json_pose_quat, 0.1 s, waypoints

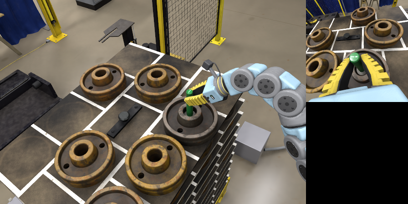R 825 -237 1303, 76 19 -62, 24 -97 1, 19. Camera 499 306 1969, 46 -50 -73, -80 -59 -11
{"arm": {"position": [0.825, -0.237, 1.303], "rotation": [0.051, -0.892, -0.112, -0.434], "gripper": 0.019}}

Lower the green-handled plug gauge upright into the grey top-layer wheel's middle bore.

{"arm": {"position": [0.825, -0.236, 1.293], "rotation": [0.051, -0.893, -0.111, -0.434], "gripper": 0.005}}
